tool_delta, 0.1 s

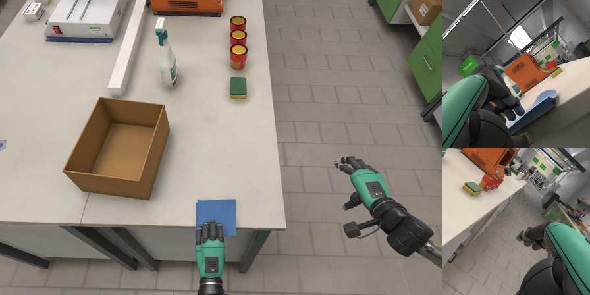R 342 680 319, -6 91 41, -11 -41 90, 96, tips 15 -12 123, 21 106 124, 4 106 125, -12 107 122, -28 104 102. L 1 819 231, -2 61 79, 0 79 -61, 24, tips 15 -24 125, 21 -63 126, 4 -64 125, -12 -65 122, -27 -70 109. Camera 832, 2 84 54, 100 -2 0

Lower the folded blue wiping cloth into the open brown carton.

R500500500t500500500i500499501m500500500r500499500l500501500 L500501499500500500491t500495500i500506500m500505500r500505500l500505500
